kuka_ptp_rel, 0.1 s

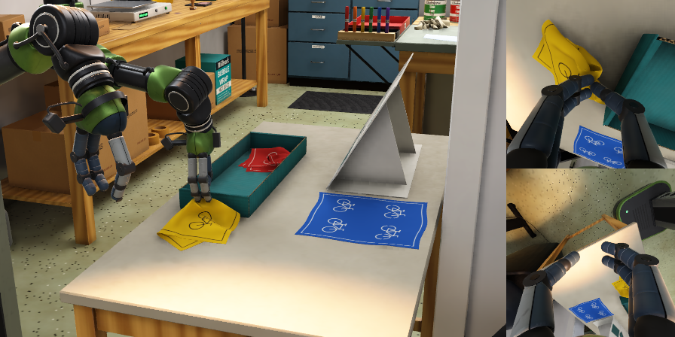R joints 5 -6 121 -12 -77 -163, 469 -275 246, 0 0 -100, -92 39 0, 31, tips 0 -25 145, 12 23 147, -12 24 147. L joints -13 -5 90 -26 -92 -66, 432 162 63, 10 -22 -97, -14 96 -23, 0, tips 0 8 145, 12 -4 146, -12 -4 146. Torso joints 795. Base. Camera 1006 -1127 621, -32 89 -34, 94 33 -1

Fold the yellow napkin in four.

R: GRIP(31.6)
L: PTP_REL {A1 -0.79, A2 0.39, A3 -0.97, A4 -0.70, A5 -0.17, A6 0.54}
